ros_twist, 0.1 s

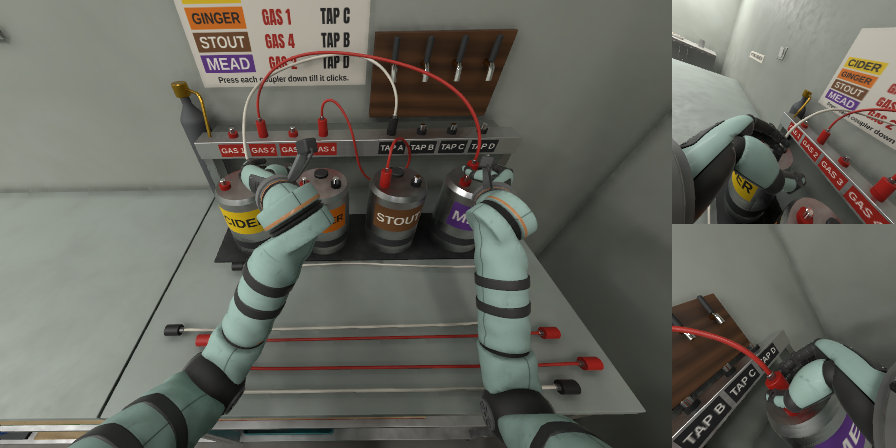R 673 -310 238, 94 26 -23, 26 -97 -3, 16, tips 13 23 105, 18 51 106, 4 53 105. L 616 96 285, 94 -16 -31, -17 -98 0, 37, tips 12 -14 104, 18 -64 105, 3 -64 106. Base. Head 0 32. Camera 215 -20 534, 70 1 -71, 0 -100 -2

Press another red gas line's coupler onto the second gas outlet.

right_twist: {linear: {x: 0.000, y: 0.000, z: 0.000}, angular: {x: 0.00, y: 0.00, z: 0.00}}
right_gripper: {position: 0.001}
right_thumb: {thumb_x: 0.000, thumb_y: 0.000, thumb_z: 0.000}
right_index: {index_x: 0.000, index_y: 0.000, index_z: 0.000}
right_middle: {middle_x: 0.000, middle_y: 0.000, middle_z: 0.000}
left_twist: {linear: {x: -0.059, y: 0.018, z: -0.010}, angular: {x: 0.00, y: 0.09, z: -0.12}}
left_gripper: {position: 0.037}
left_thumb: {thumb_x: 0.000, thumb_y: 0.000, thumb_z: 0.000}
left_index: {index_x: 0.000, index_y: 0.000, index_z: 0.000}
left_middle: {middle_x: 0.000, middle_y: 0.000, middle_z: 0.000}
cmd_vel: {linear: {x: 0.000, y: 0.000}, angular: {z: 0.00}}
head: {pan: 0.00, tilt: 0.00}
